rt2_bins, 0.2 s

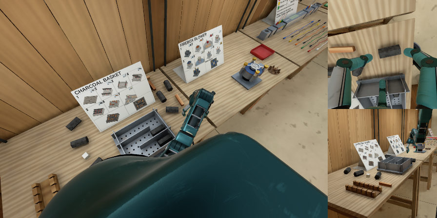R 272 -466 126, 0 0 -100, -66 75 0, 93, tips 0 -35 152, 56 32 152, -56 32 152. Base. Camera 81 -46 850, 38 -35 -86, -67 -74 0

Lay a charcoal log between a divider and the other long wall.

0 128 128 128 128 128 128 95 128 128 128 128 128 128 128 128 128 128 128 141
